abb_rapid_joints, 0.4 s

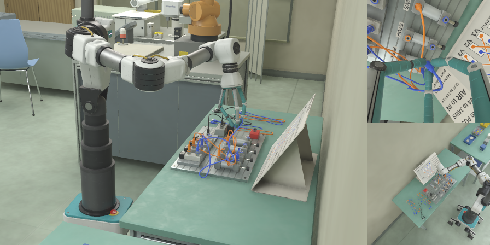R joints 84 37 -82 104 71 -99 79, 643 -168 167, 18 -15 -97, 95 -23 21, 10, tips 0 -12 199, 9 5 199, -10 6 199. Torso joints 343. Base. Camera 731 -1800 787, -17 92 -36, 98 19 3
MoveAbsJ [84.4,36.7,-81.5,103.9,71.3,-98.6,79.0], vmax, fine, tool0;
g_MoveTo 9.9;
Set_thumb [0.0,-11.8,198.9];
Set_index [9.1,5.5,199.1];
Set_middle [-10.3,5.5,198.9];
Set_torso [342.8];
Set_base [0.0,0.0,0.0];

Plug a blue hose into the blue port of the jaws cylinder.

MoveAbsJ [81.8,28.1,-83.2,95.9,64.8,-93.8,91.8], vmax, fine, tool0;
g_MoveTo 0.0;
Set_thumb [0.0,-9.6,198.2];
Set_index [1.5,3.4,196.1];
Set_middle [-2.4,3.6,196.2];
Set_base [-0.1,0.0,0.0];
